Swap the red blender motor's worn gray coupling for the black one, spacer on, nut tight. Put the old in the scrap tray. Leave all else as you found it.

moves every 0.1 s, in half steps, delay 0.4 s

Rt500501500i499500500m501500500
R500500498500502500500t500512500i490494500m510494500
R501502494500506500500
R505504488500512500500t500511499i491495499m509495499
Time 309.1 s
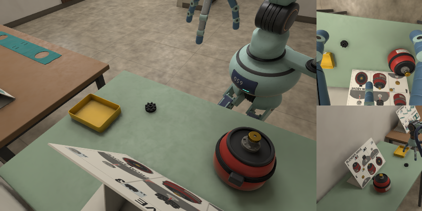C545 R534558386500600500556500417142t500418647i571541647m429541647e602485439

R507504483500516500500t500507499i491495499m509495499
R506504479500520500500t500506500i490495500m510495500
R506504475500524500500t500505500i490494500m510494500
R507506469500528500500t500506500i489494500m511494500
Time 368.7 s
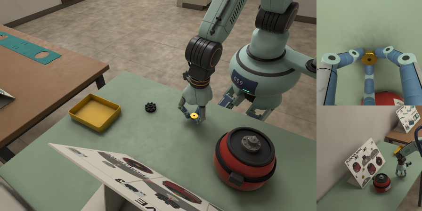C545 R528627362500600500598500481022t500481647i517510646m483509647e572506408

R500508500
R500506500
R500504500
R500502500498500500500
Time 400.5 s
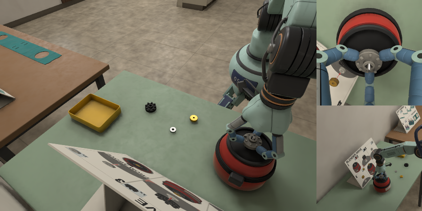C545 R556602317500600500598500481036t500473633i523513633m478514632e586510393

R500482500
R500478500
R500472500
R500468500
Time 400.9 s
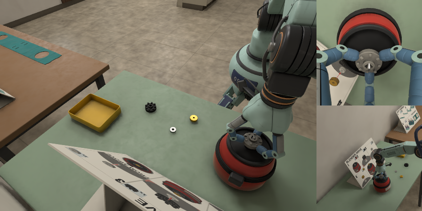C545 R556602317500600500598500481036t500473633i522513633m478513632e586509393

R500464500
R500460500
R498456502500502500500
R492458505
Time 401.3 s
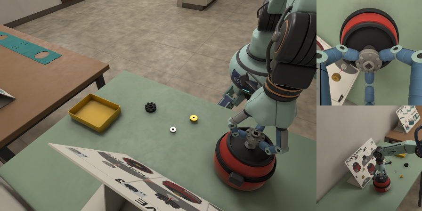C545 R556597317500600500598500481036t500473633i522513633m478513632e587508394

R477466510498506500500
R461478516496510500500
R452492520494510501500
R446502523494512503500
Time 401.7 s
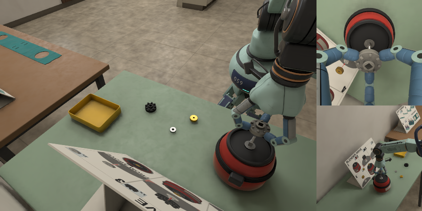C545 R556588317500600500598500481036t500473633i522513633m478513632e588506396

R446508525494514503500
R442508525494514503500
R440508526494514503500
R440510526492514501500
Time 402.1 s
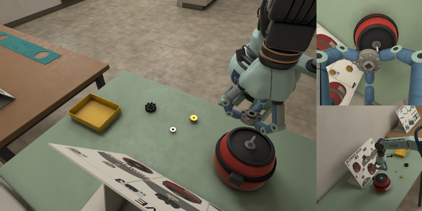C545 R548583320499600497597500475036t500473633i522513633m478513632e586505399

R436510528492516503500
R434510528492516503500
R434510528492516503500
R434510530492518503500
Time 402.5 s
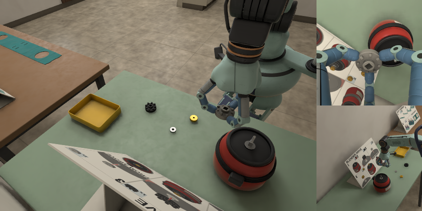C545 R534585326497600492593499464036t500473633i522513633m478513632e581504404

R433510532492518503500i492495495m507496497
R433510532492518503500
R432510530492518503500
R430510528492518503500
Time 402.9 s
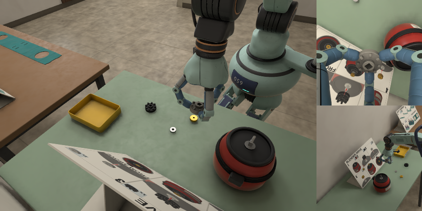C545 R521587332495599487589498454036t500473633i522513633m478513632e577504406

R430512528490518503500
R430512530490518503500
R433510532492518503500
R432510530492518503500
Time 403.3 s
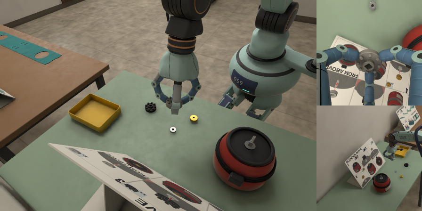C545 R504589339491598481581496441036t500473633i522513632m478514632e570507409

R432510530492518503500t500507496i493495496
R430510530490518503500
R432508530490516505500m507495497
R434508530492516503500
